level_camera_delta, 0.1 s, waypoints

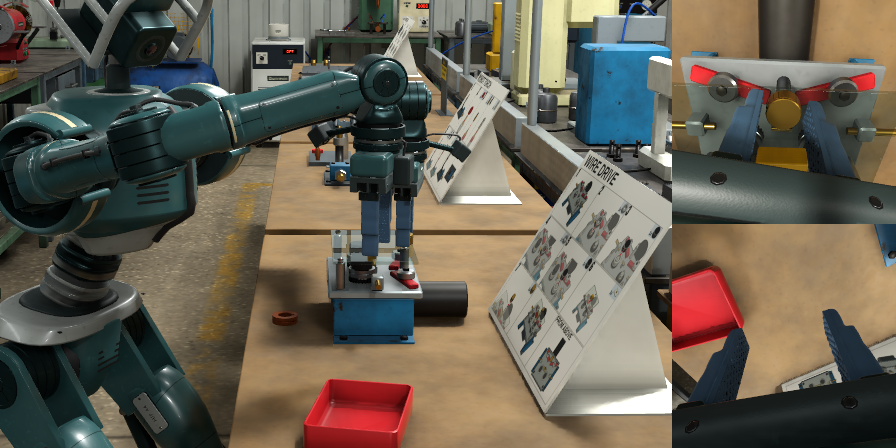R 56 358 1417, 0 100 0, 26 0 97, 61. L 109 419 1684, 0 100 0, -16 0 -99, 34. Base. Camera 554, 0 23 97, 100 -1 0

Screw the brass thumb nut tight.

R501500500500500500500 L500499500500418500466 B501500500
